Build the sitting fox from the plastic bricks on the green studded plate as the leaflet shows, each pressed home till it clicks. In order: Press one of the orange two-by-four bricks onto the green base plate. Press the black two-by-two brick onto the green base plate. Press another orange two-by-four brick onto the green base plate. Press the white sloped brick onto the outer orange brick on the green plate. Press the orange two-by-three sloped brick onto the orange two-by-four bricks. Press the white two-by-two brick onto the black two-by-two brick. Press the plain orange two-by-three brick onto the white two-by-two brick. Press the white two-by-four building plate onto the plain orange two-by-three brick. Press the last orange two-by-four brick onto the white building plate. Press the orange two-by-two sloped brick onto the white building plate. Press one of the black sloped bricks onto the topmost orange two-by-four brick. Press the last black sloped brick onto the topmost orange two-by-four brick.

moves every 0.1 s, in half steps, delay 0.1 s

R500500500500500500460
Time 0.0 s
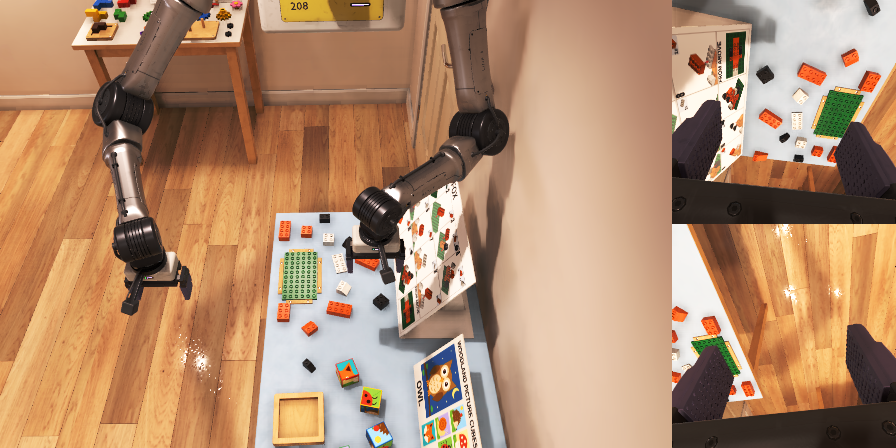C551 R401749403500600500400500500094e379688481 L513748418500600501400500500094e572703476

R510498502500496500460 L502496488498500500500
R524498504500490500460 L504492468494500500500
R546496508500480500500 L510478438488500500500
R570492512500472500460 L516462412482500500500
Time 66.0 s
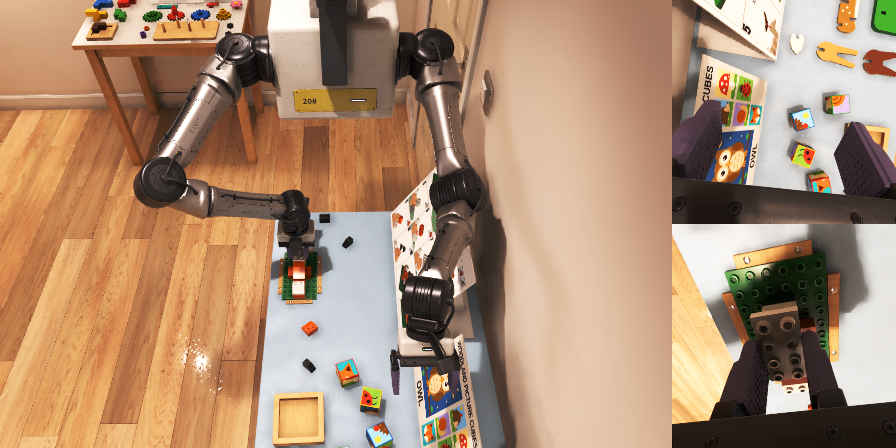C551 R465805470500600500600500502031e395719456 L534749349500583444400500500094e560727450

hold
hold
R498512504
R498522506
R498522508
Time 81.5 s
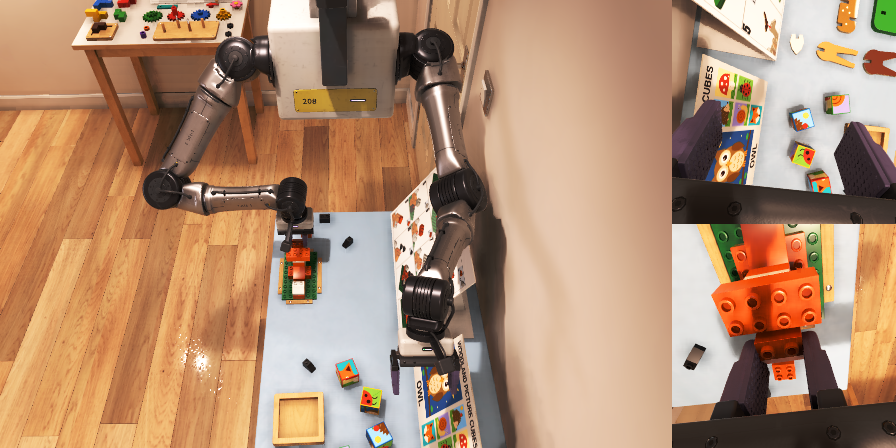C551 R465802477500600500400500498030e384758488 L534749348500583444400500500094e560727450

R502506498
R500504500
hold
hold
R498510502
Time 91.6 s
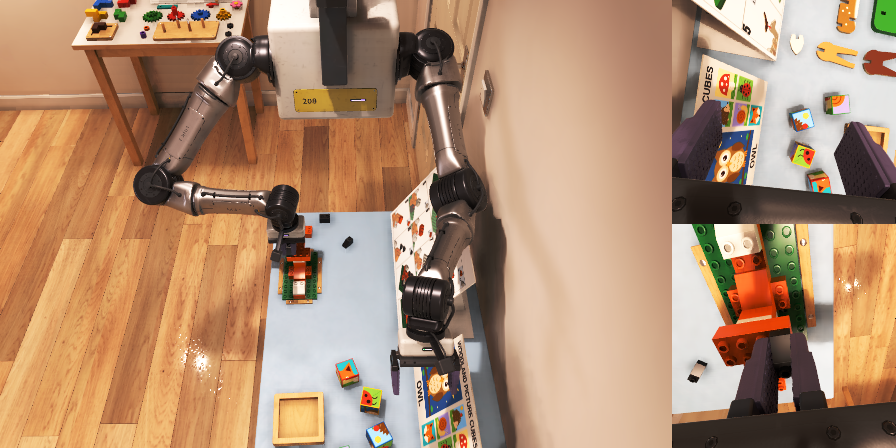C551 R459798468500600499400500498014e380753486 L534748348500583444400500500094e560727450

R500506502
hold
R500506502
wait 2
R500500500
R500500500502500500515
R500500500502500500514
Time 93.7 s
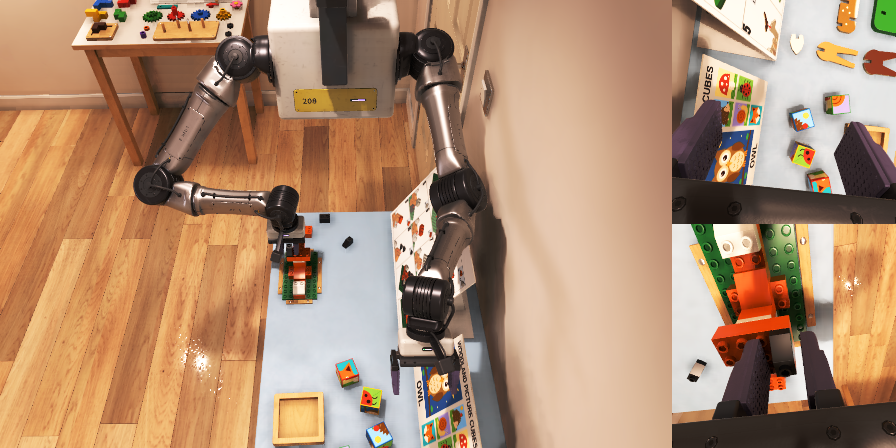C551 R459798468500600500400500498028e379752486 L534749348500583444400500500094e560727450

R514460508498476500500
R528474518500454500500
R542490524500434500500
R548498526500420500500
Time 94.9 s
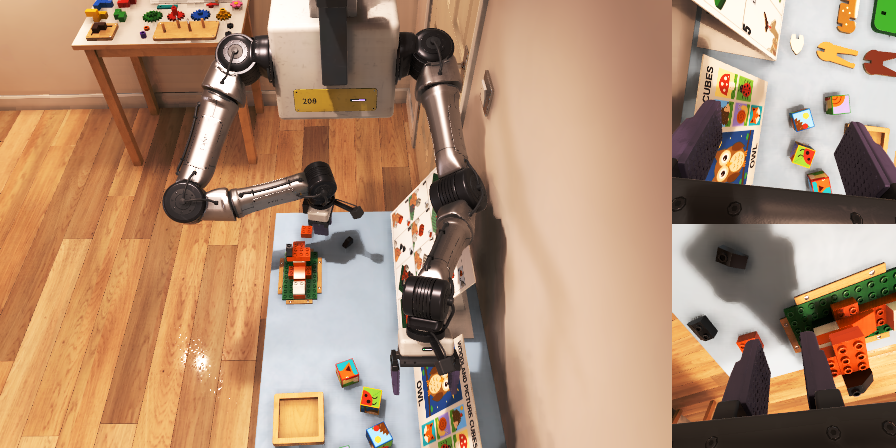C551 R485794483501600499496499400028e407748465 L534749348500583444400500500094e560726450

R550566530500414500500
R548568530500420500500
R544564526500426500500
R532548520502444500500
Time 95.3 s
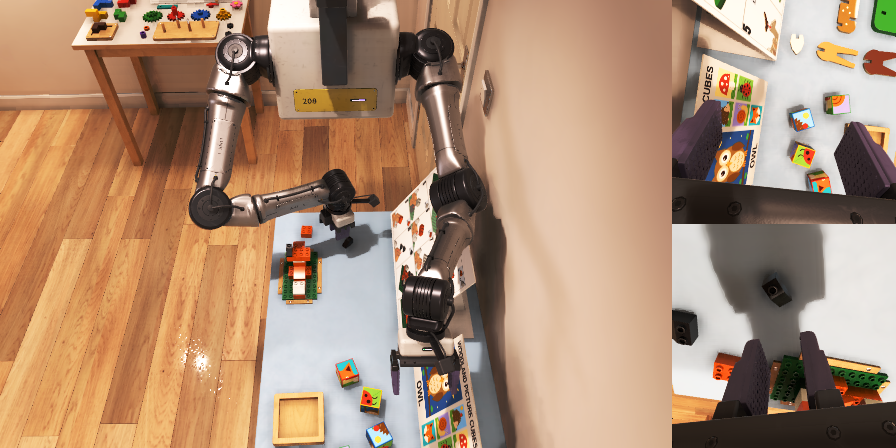C551 R496809489500600500555500416028e421750462 L534749348500583444400500500094e560726450

R520530512500466500500
R508512506500484498500
R502502502
hold
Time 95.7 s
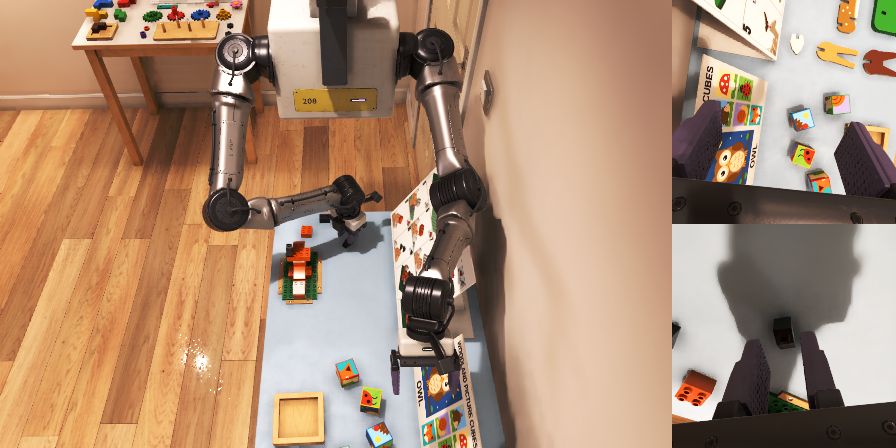C551 R499814492500600500573500431028e425751462 L534749348500583444400500500094e560726450

hold
R500512500500502500500
R500522500500504500500
R500528500
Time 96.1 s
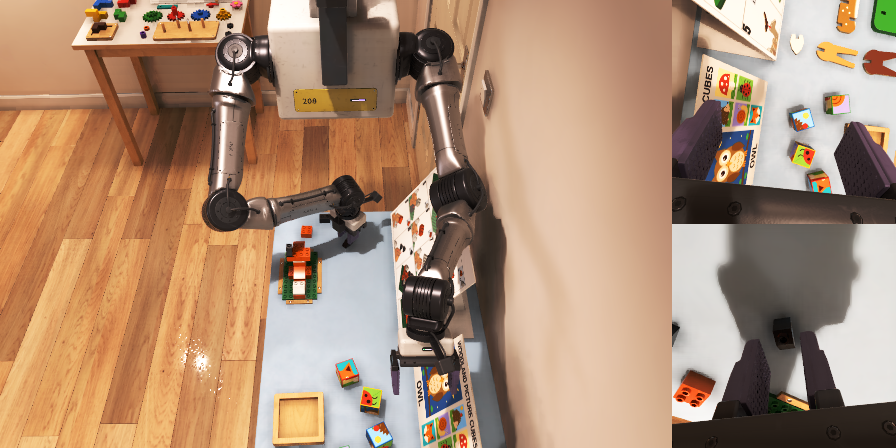C551 R499816491501600500572500431028e425752463 L534748348500583444400500500094e560727450

R500526500
R502520500
R502510502
R502504502
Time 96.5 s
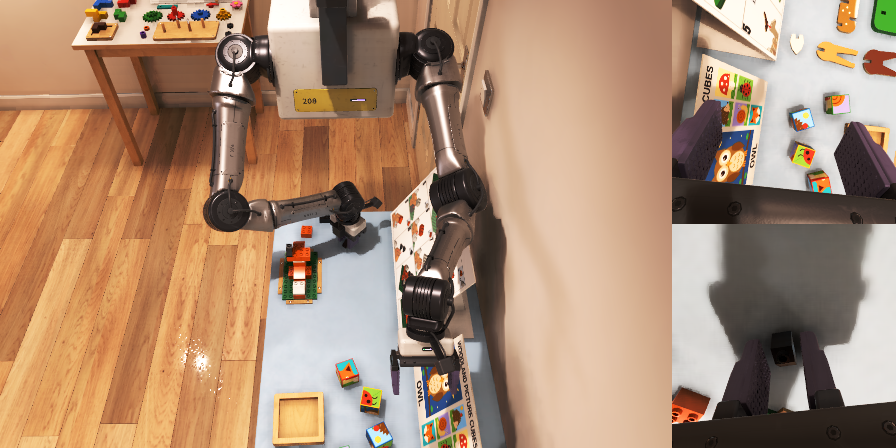C551 R500821491501600500571500430028e425754464 L534749348500583444400500500094e560727450

R500502500
hold
R498500500500500500472
hold
R500500500
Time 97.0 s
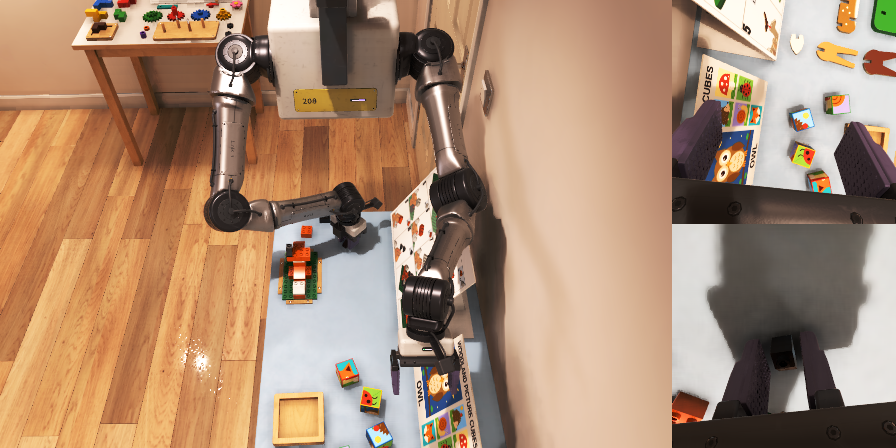C551 R500821492501600500571500430028e425754464 L534749348500583444400500500094e560727450

hold
hold
hold
hold
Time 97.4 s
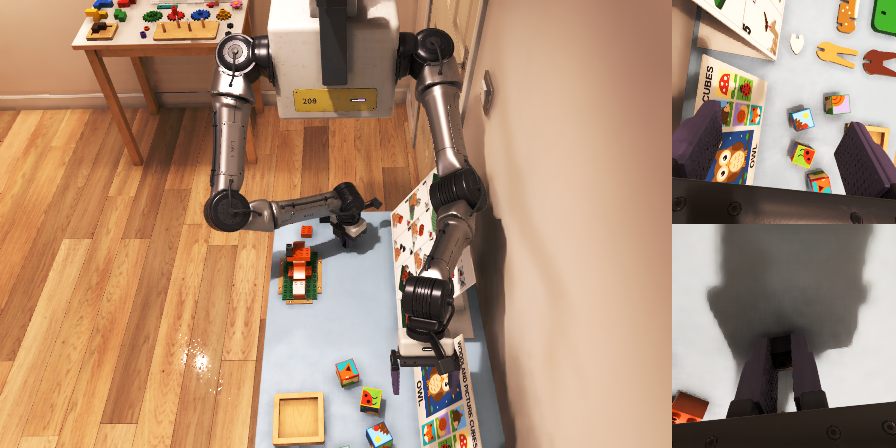C551 R500821492501600500571500430015e425754464 L534749348500583444400500500094e560727450

hold
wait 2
R498486498500498500500
R494470494500494500500
R482448480500484500500e486456470
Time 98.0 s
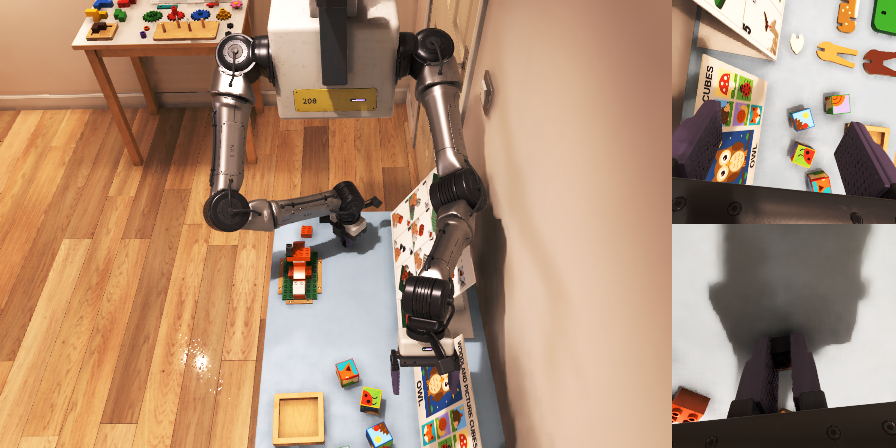C551 R499818491501600500573499432014e424752463 L534749349500583444400500500094e560727450

R466430468500472502500
R448414456500458502500
R438412448500450500500
R432424444500446500500
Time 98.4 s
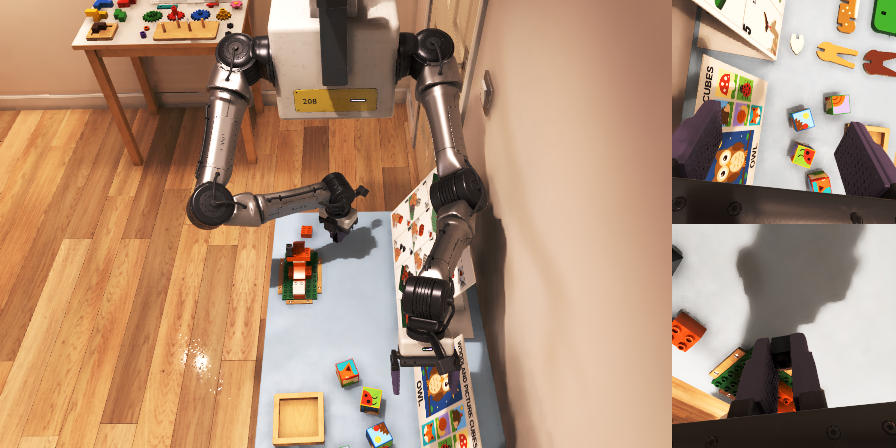C551 R489801482501600500589499455014e415735455 L534748348500583444400500500094e560727450

R432444446500446500500
R436474448500450502500
R442496452500454502500
R458510464500464500500
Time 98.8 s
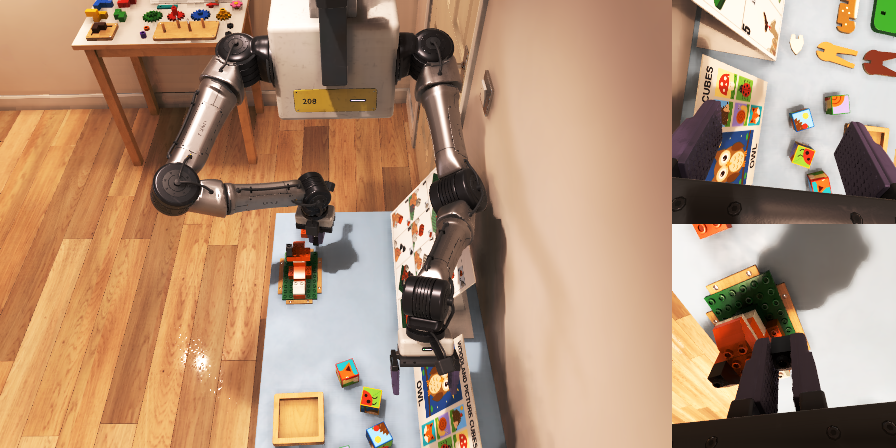C551 R475794471500600500600500491014e401719453 L534749348500583444400500500094e560727450

R474514478500478500500
R488512490500490500500
R498504496
hold
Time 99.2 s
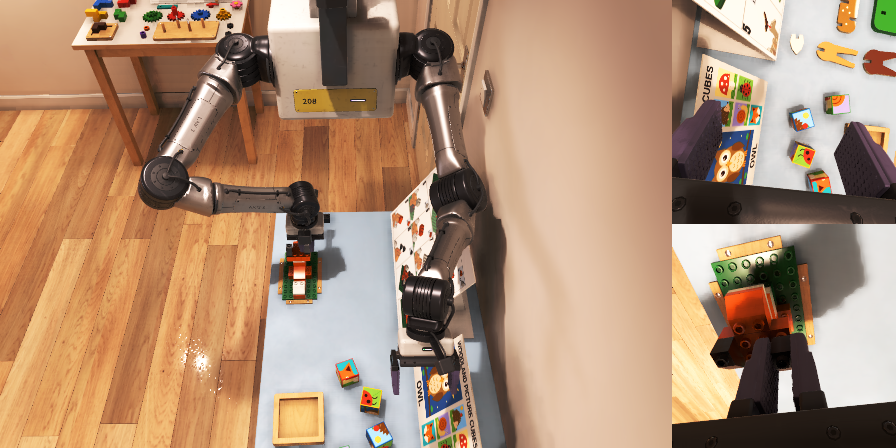C551 R472796468500600500600500501014e397718454 L534749349500583444400500500094e560727450

hold
R500504500500498500500
R500510502
R500512502
R500508502
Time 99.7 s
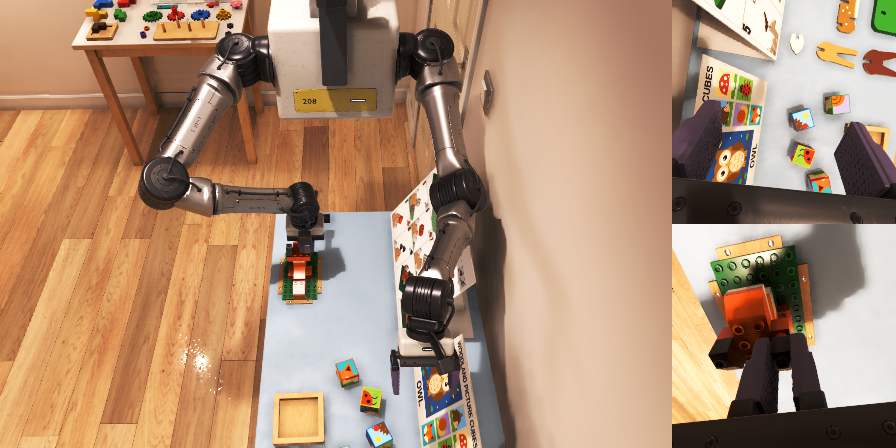C551 R472797469500600500600500502014e398719454 L534749348500583444400500500094e560727450

R500504500
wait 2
R496504498
R492504498
hold
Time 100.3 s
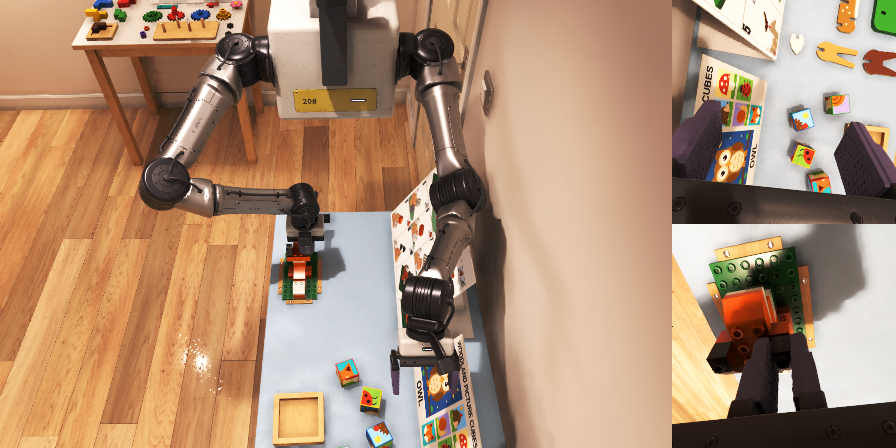C551 R471797468501600500600499502014e397719455 L534749348500583444400500500094e560727450

R498502500
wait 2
R500502502
R500504502
R500506504
hold
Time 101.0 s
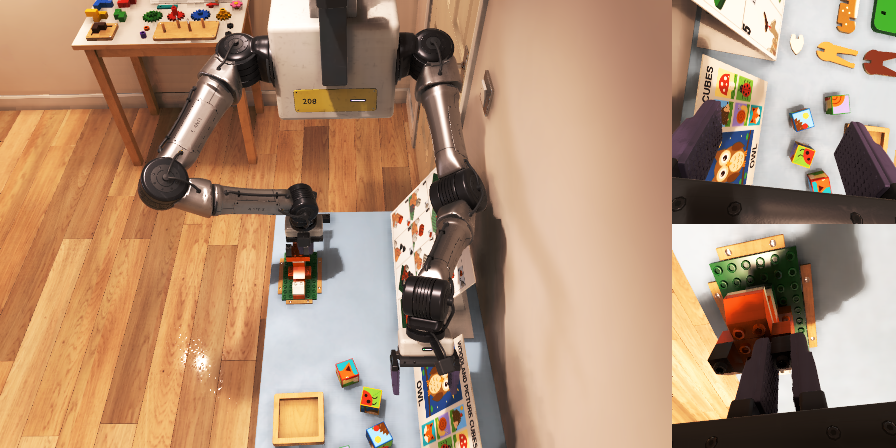C551 R471798468500600500600500502014e397719455 L534748348500583444400500500094e560727450

R500506504
R500506502
hold
R500506502
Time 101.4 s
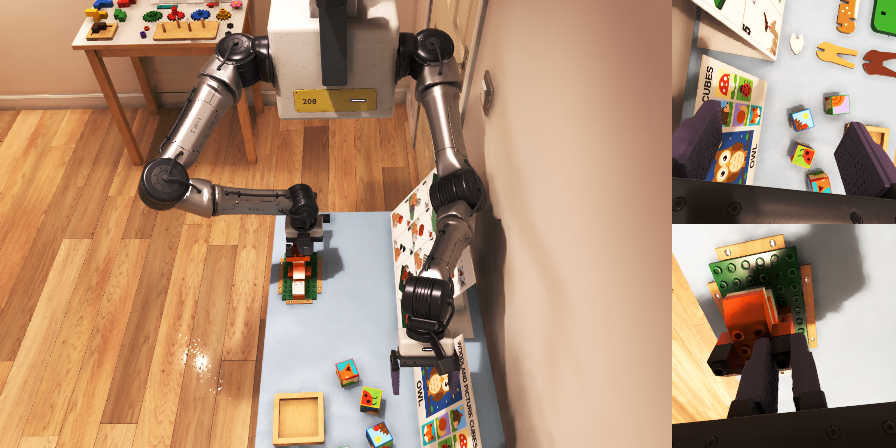C551 R471798468500600500600500502014e397719455 L534749348500583444400500500094e560727450

hold
hold
R500500502
R500500502500500500514
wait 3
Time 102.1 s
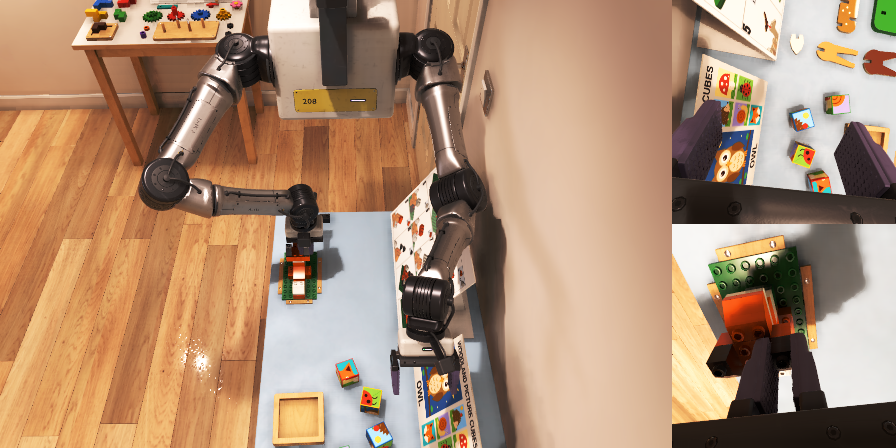C551 R471799469500600500600500502018e397719455 L534749348500583444400500500094e560727450

hold
hold
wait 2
R500488500
R492470500
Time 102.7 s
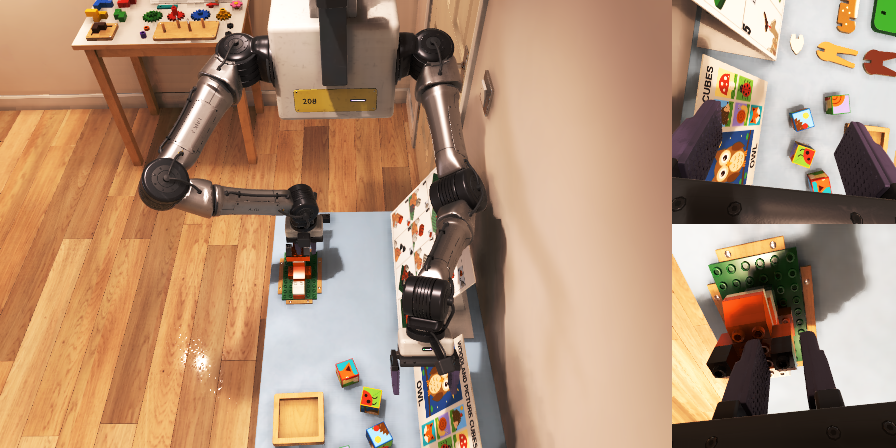C551 R471798469500600500600500502028e397719455 L534749349500583444400500500094e560727450

R458442510
R422422518500500500540
R414424524502500500540
R430440522502500502540
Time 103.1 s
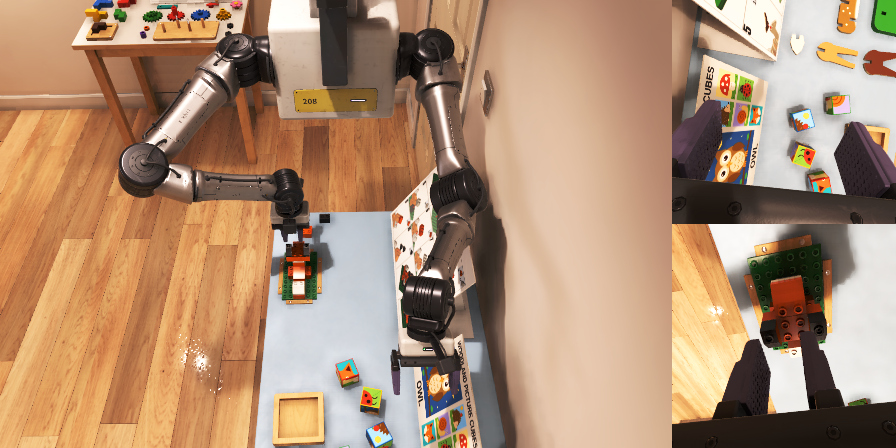C551 R458783472501600500600499502028e382708460 L533749348500583444400500500094e560727450

R464466512500500502540
R490486502500500500540
R500496500500500500540
R500500500500500500540
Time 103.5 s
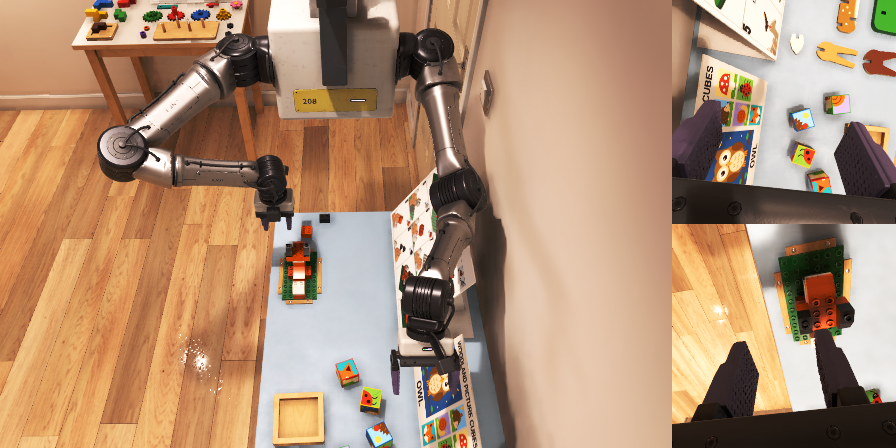C551 R453779474500600500600500502058e377704464 L534749348500583444400500500094e560727450

R500500500500500500536
hold
hold
hold
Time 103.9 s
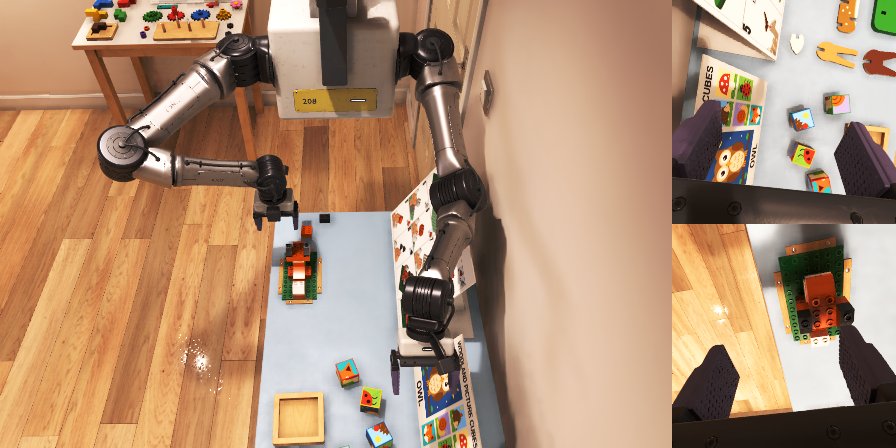C551 R453779474500600500600500502088e377704464 L534749348500583444400500500094e560727450

hold
hold
hold
hold
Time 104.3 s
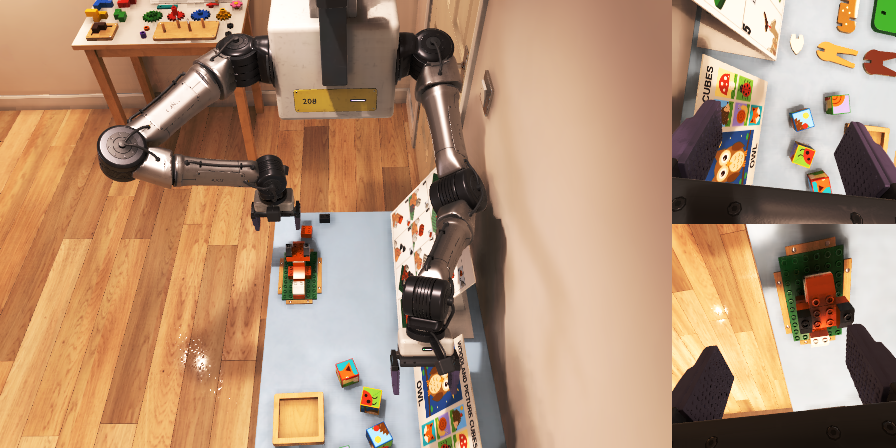C551 R453779474500600500600500502094e377704464 L534749348500583444400500500094e560727450

hold
hold
hold
hold
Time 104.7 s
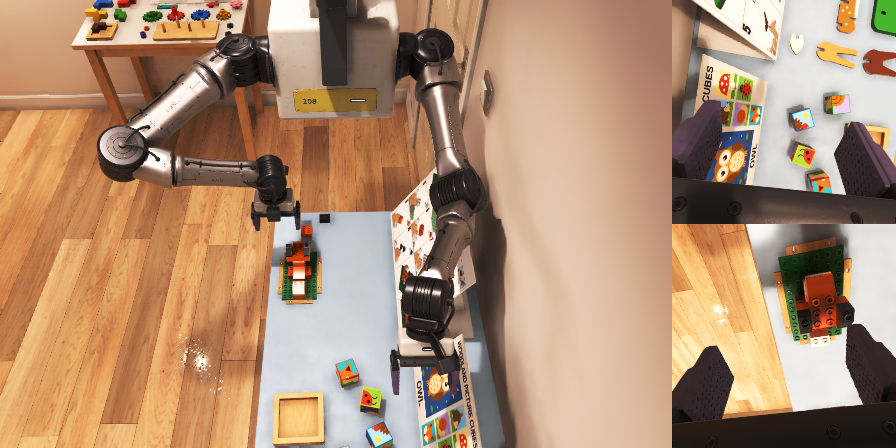C551 R453779474500600500600500502094e377704464 L534749348500583444400500500094e560727450

done
